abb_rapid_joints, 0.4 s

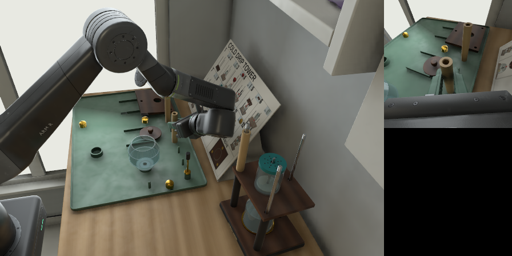R joints -18 64 57 59 84 57, 566 324 84, -43 75 -50, 87 49 0, 19. Torso joints 511. Base. Camera 416 -498 734, 19 76 -62, 97 -22 3
MoveAbsJ [-17.6,64.2,57.0,58.6,83.9,57.2], vmax, fine, tool0;
g_MoveTo 18.8;
Set_torso [511.3];
Set_base [0.0,0.0,0.0];

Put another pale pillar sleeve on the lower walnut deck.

MoveAbsJ [-17.7,62.7,57.4,58.5,84.5,58.3], vmax, fine, tool0;
g_MoveTo 0.0;
Set_base [-0.1,0.0,0.0];
